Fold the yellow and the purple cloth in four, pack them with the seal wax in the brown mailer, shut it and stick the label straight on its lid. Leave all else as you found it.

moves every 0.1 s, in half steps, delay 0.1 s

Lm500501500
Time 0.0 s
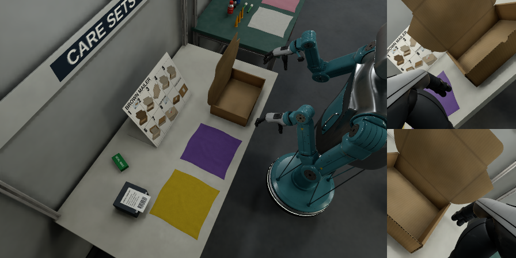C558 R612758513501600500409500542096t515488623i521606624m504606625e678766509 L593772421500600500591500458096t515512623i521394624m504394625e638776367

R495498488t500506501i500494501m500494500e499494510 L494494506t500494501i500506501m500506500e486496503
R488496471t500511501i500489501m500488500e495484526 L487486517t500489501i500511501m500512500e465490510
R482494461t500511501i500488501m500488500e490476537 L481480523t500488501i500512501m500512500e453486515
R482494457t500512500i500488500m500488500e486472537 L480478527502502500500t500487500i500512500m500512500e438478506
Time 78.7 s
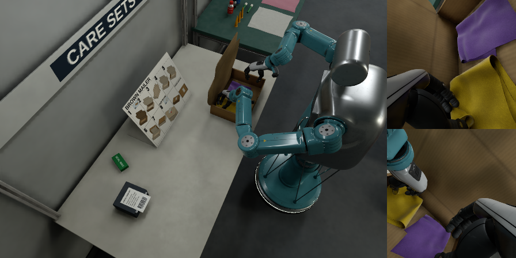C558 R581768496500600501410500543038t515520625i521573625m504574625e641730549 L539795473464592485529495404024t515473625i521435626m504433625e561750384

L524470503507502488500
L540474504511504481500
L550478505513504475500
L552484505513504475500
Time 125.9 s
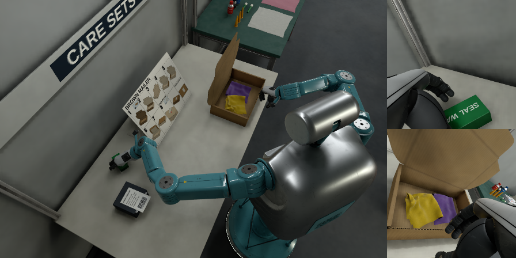C558 R591768456501600500459501591034t515522624i521572626m504572625e671730456 L407800387465591523576513563074t515498624i521408625m504408626e477738331

hold
hold
Lt500501500
Lt500497500i500502500m500503500
Lt500495500i500504500m500505500
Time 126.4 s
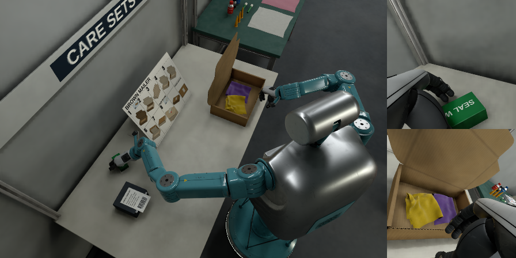C558 R591768456501600500459501591034t515522624i521572626m504572625e671730456 L406803388465591523576513563074t515498624i521408625m504408626e477740333

Li500505500
Lt500495500i500505500m500505500
Lt500495500i500505500m500505500
Li500505500m500505500
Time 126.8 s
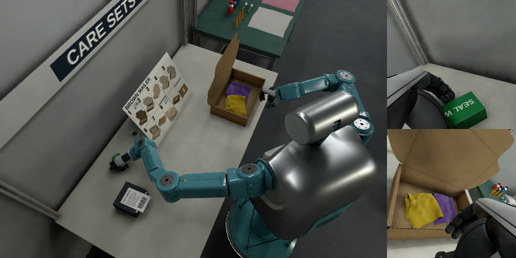C558 R591768456501600500459501591034t515522624i521572626m504572625e671730456 L406803388465591523576513563065t516494624i521413625m504413626e477740333

Lt499495500i500505500m500505500
Lt499495500i500505500m500505500
Li500505500m500505500
Lt500496500i500505500m500506500
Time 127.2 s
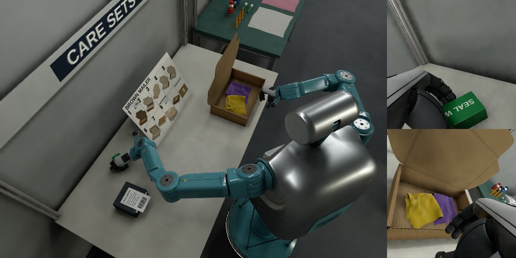C558 R591768456501600500459501591034t515522624i521572626m504572625e671730456 L406803388465591523576513563054t515489624i521420625m504420626e477740333

Lt500496500i500505500m500506500
Lt500496500i500505500m500506500
Lt500496500i500505500m500506500
L500500500t499500500i500501500m500501500
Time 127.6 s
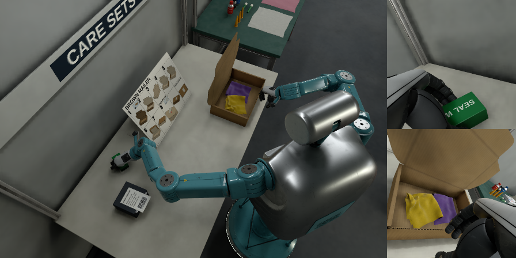C558 R591768456501600500459501591034t515522624i521572626m504572625e671730456 L406803388465591523576513563043t515485624i521425626m504426626e477740333

Lt500494499i500503499m500502499
Lt501487498i500507498m500503498
Lt501483497i500510498m500505498
hold
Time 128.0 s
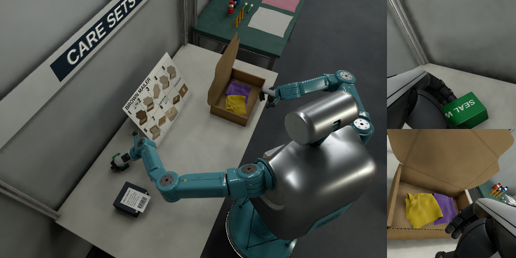C558 R591768456501600500459501591034t515522624i521572626m504572625e671730456 L406803388465591523576513563041t515483624i521427625m504428625e477740333

Lt501483497i500510498m500506498
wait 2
L510464493e493474480
L523430489
L539420490498506500500
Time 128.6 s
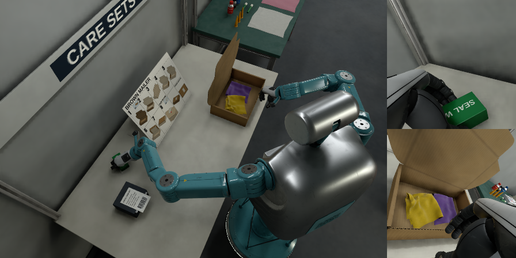C558 R591768456501600500459501591034t515522624i521572626m504572625e671730456 L406801387465591523576513563040t515483624i521428625m504428625e477738332

L556432499498512498500
L579446512498520498500
L599456522496526498500
L612464528496528498500
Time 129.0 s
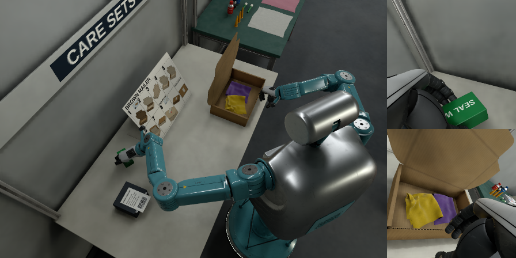C558 R591768456501600500459501591034t515522624i521572626m504572625e671730456 L418786387467591525581514557040t515483624i521428625m504428625e476730321

L616466529496530498500
L618468529496530498500
L620468529496532498500
L622468531496532498500
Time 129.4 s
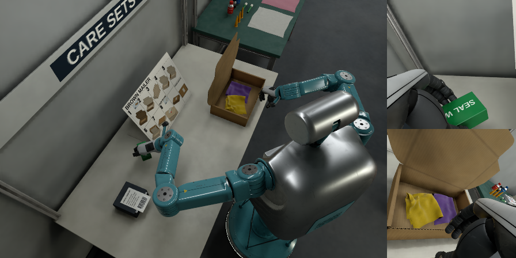C558 R591768456501600500459501591034t515522624i521572626m504572625e671730456 L442779393473592528591515538040t515483624i521428625m504428625e477727317

L620470533496534498500
L611476546496538498500e496508534
L603482558494540498500e493512548
L600488572494542498500e496520568
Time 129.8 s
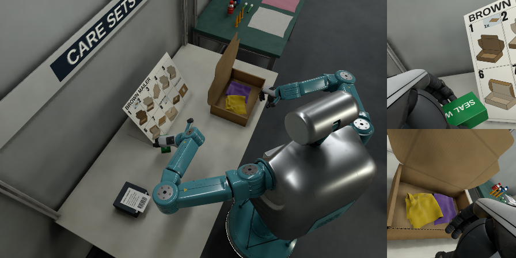C558 R591768456501600500459501591034t515522624i521572626m504572625e671730456 L467773400481593531598515514040t515483624i521428625m504428625e476728320

L601492582494544498500e499524580
L603494580494546498500
L604494572494544498500
L610494564496544498500
